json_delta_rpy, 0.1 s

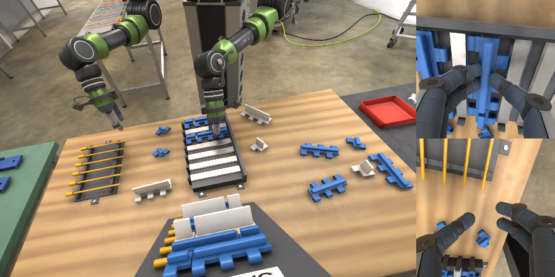R 458 -182 122, -6 -7 -100, -68 -73 9, 27, tips 0 -22 145, 12 21 146, -12 21 146. L 351 140 60, -6 -10 -99, 87 49 -10, 7, tips 0 12 145, 12 -12 146, -12 -12 147. Base. Camera 778 328 576, -57 -29 -77, -35 93 -10

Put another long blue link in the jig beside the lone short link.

{"left": {"grip": 0.08, "thumb": {"thumb_x": 0.0, "thumb_y": 2.4, "thumb_z": 0.2}, "index": {"index_x": 0.0, "index_y": -2.2, "index_z": 0.1}, "middle": {"middle_x": 0.0, "middle_y": -2.3, "middle_z": 0.2}}}
